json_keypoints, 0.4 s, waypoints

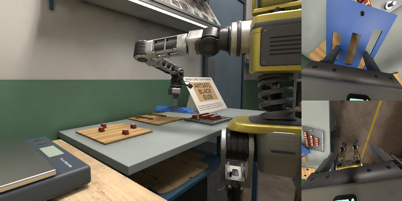R 383 -128 374, 0 0 -100, 0 -100 0, 110. L 340 441 78, 4 8 -100, -96 -27 -6, 73. Base. Camera -746 151 227, 92 38 -9, 38 -93 -2
{"right": {"points": [382.5, -128.3, 493.6, 382.6, -63.2, 373.6, 382.4, -193.2, 373.6]}, "left": {"points": [334.5, 431.3, 197.1, 295.0, 428.7, 74.7, 384.1, 453.7, 80.6]}, "base": [0.0, 0.0, 0.000]}

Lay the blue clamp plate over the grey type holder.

{"right": {"points": [382.4, -128.9, 493.9, 382.4, -63.8, 373.9, 382.2, -193.8, 373.8]}, "left": {"points": [351.3, 387.4, 199.3, 317.3, 406.4, 79.1, 392.4, 382.3, 79.9]}, "base": [0.0, 0.1, 0.000]}
